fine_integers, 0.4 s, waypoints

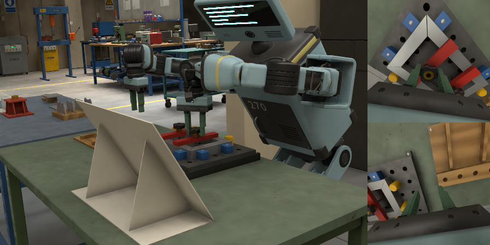R 538 -270 145, 0 0 -100, 1 -100 0, 46. L 498 55 103, -1 0 -100, 50 -86 0, 39. Base. Camera 1334 1243 465, -54 -81 -22, -83 56 -5
53833,-27015,14487,-31413,-127,23,4586,49811,5511,10256,30296,8207,-94,3852,0,0,0

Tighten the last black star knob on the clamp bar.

53779,-26988,14514,-31422,-286,94,4586,49652,5613,10343,30929,-5091,-9,90,43,38,4
